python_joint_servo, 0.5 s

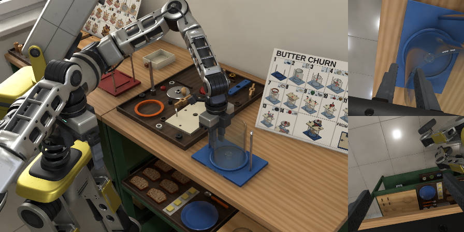R joints 117 57 -70 130 -49 111 -162, 250 -198 350, 0 0 -100, -91 41 0, 110. L joints -63 145 48 98 110 -63 24, 463 192 128, 1 1 -100, 45 89 1, 26. Torso joints 455. Base. Camera 756 -806 970, -33 75 -58, 93 35 -7
right.servo_j([2.039, 0.987, -1.215, 2.269, -0.851, 1.929, -2.825])
right.gripper.move(0.110)
left.servo_j([-1.100, 2.539, 0.837, 1.715, 1.918, -1.099, 0.424])
left.gripper.move(0.026)
torso.move(0.455)
base.move(0.000, 0.000, 0.000)

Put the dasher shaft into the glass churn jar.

left.servo_j([-1.042, 2.527, 0.854, 1.724, 1.958, -1.155, 0.418])
left.gripper.move(0.029)
